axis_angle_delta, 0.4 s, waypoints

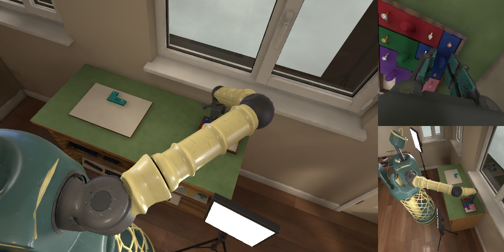R 782 -514 46, 0 0 -100, 99 -15 0, 31. Base. Camera -85 -411 1200, 57 3 -82, 13 -99 6

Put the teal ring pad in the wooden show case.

position: 0.3 1.9 4.7; rotation: 0.03 -0.02 -1.00 3.8
base: 0.0 0.0 0.0
